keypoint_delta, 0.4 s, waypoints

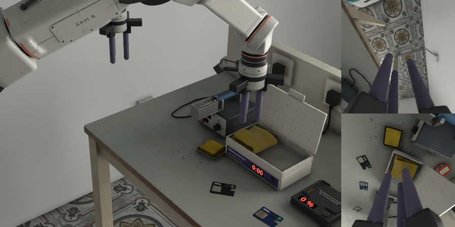R 205 786 1230, 0 100 0, -30 0 95, 30. L -161 807 1604, 0 100 0, -56 0 83, 40. Camera 919, 0 54 84, 100 -1 0

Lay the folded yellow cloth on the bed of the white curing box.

R500500500528500523470500475 L500500500
